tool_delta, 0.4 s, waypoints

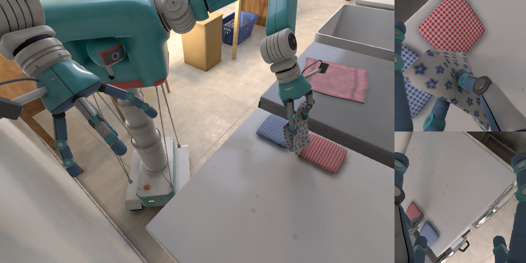R -147 245 201, 47 80 -36, -47 58 67, 126, tips 0 -73 123, 73 0 123, 0 73 124, -73 0 123. L 284 435 417, 45 83 -35, 66 -56 -50, 0, tips 0 2 124, 76 0 122, 0 -11 126, -75 0 122. Camera 572, -5 76 65, 100 6 0

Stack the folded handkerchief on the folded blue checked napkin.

R500500500t500500500i500500500m500500500r500500500 L535502518500500500500t500472477i500500499m500543462r499500500
